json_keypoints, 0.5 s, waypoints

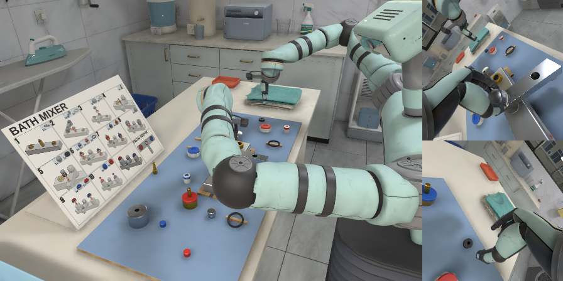R 540 -371 111, 0 0 -100, 31 -95 0, 33, tips 12 8 104, 12 70 106, 5 37 62. L 546 0 112, 0 0 -100, -10 100 0, 27, tips 14 -20 104, 21 -58 105, 5 -61 105. Base. Camera 265 759 587, 36 -79 -50, -92 -40 -3
{"right": {"points": [540.1, -371.2, 231.2, 532.3, -346.1, 111.2, 548.5, -396.1, 111.2], "thumb": [12.2, 8.5, 104.2], "index": [12.2, 70.5, 105.7], "middle": [5.4, 36.7, 62.1]}, "left": {"points": [545.6, -0.6, 231.7, 543.4, 23.0, 111.8, 547.9, -23.3, 111.6], "thumb": [14.4, -20.4, 104.2], "index": [20.9, -58.4, 105.3], "middle": [5.0, -60.8, 104.7]}, "base": [0.0, 0.0, 0.000]}

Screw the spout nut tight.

{"right": {"points": [540.5, -371.2, 230.8, 532.6, -346.1, 110.8, 548.9, -396.3, 110.8], "thumb": [12.3, 8.8, 104.1], "index": [12.3, 70.6, 105.7], "middle": [5.5, 36.8, 61.3]}, "left": {"points": [548.0, 0.4, 231.1, 556.2, 14.3, 111.2, 540.1, -13.1, 111.1], "thumb": [13.9, -36.3, 100.0], "index": [19.1, -48.1, 102.6], "middle": [5.0, -54.3, 102.8]}, "base": [0.1, -0.1, 0.000]}
